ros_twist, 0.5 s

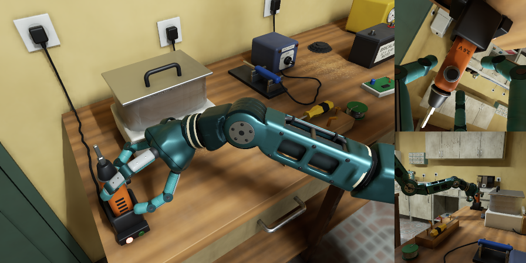R 717 31 111, 64 61 -46, -70 72 -2, 77, tips 0 -49 153, 39 23 152, -39 23 152. Camera 496 262 474, 23 -72 -65, -97 -25 -7

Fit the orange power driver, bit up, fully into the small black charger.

twist: {linear: {x: -0.027, y: -0.028, z: 0.017}, angular: {x: 0.00, y: 0.00, z: 0.00}}
gripper: {position: 0.076}
thumb: {thumb_x: 0.000, thumb_y: 0.002, thumb_z: 0.000}
index: {index_x: 0.000, index_y: 0.000, index_z: 0.000}
middle: {middle_x: 0.000, middle_y: 0.000, middle_z: 0.000}
